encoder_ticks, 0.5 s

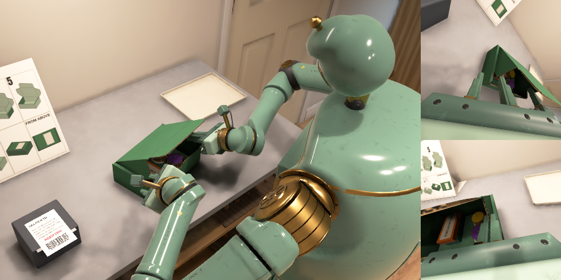R joints 69 31 -103 123 30 -115 142, 480 -98 96, 90 -2 -43, -4 -100 -5, 2. L joints 40 56 -59 139 40 -77 115, 439 152 128, 71 -32 -62, 4 -87 50, 33. Torso joints 362. Base. Camera -27 719 954, 35 -65 -67, -84 -54 8
2829,2401,873,3444,2387,744,3669,2,2505,2680,1376,3630,2500,1168,3358,33,362,0,0,2048

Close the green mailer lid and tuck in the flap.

2833,2402,875,3443,2404,755,3661,0,2545,2842,1407,3476,3152,1694,2941,42,361,0,0,2048
